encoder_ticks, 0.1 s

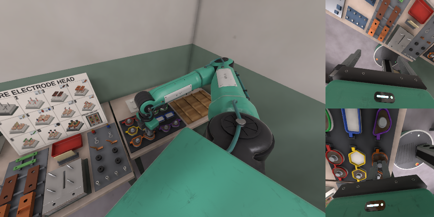R joints 78 69 -94 136 -104 82 -16, 387 -280 52, 0 1 -100, -100 9 0, 14. L joints 86 51 -60 118 101 -115 68, 478 249 291, 0 0 -100, 0 -100 0, 110. Torso joints 613. Base. Head -49 45. Camera 107 -62 582, 45 -53 -71, -76 -65 0
2938,2828,975,3595,865,2982,1863,14,3025,2633,1370,3391,3197,739,2826,110,613,0,0,2048,1486,2565

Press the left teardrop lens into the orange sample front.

2935,2826,974,3592,861,2979,1860,0,3025,2633,1370,3390,3197,739,2826,110,613,0,0,2048,1486,2565
